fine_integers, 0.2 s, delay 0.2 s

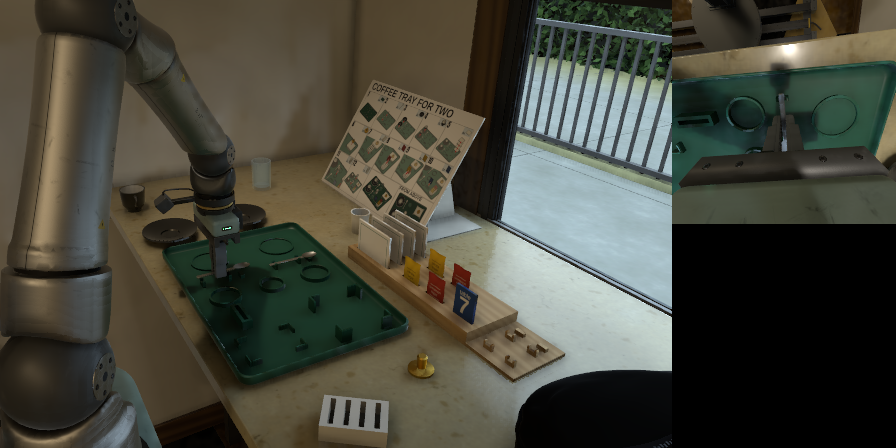R 336 322 34, 0 0 -100, 1 100 0, 6. Base. Camera 36 -559 566, 48 77 -43, 86 -52 3
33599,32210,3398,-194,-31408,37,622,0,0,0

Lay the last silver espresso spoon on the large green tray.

33445,32244,2414,-331,-31406,36,349,0,1,0
